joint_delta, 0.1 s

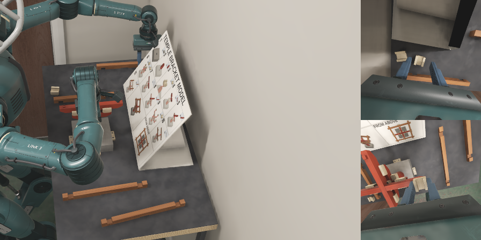R joints 110 40 -93 126 -77 88 86, 350 -115 1036, 10 0 -99, -2 -100 0, 30. L joints 86 34 -92 48 -78 83 97, 607 296 904, -2 -20 -98, -100 10 0, 47. Torso joints 381. Base. Camera 233 -1152 2200, 24 64 -73, 96 -24 11

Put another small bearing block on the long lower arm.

R498500498501497498500494
